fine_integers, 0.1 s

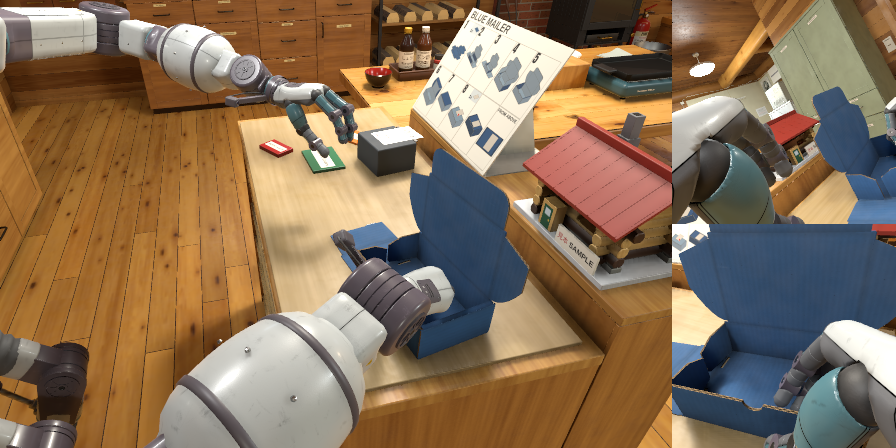R 778 -241 832, -9 54 -84, 99 16 0, 29, tips 21 33 153, 30 82 154, 6 82 154. L 773 142 950, 39 -55 -74, -55 50 -67, 44, tips 21 -26 153, 30 -90 154, 6 -90 154. Base. Camera 538 -760 1388, 21 79 -57, 96 -26 -1
77803,-24083,83157,-17180,-20205,-5077,2918,2145,3256,15297,2960,8238,15425,619,8189,15405,77303,14185,95043,-10548,25815,-10566,4351,2141,-2622,15336,3014,-8986,15434,594,-9040,15431,0,0,0

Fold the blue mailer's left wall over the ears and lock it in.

77799,-24103,83151,-17208,-20181,-5081,2297,2145,3605,15297,2960,7836,15425,619,7787,15405,77302,14209,95047,-10549,25815,-10565,4374,2154,-2599,15338,3011,-8991,15432,597,-9045,15427,-4,-9,-2
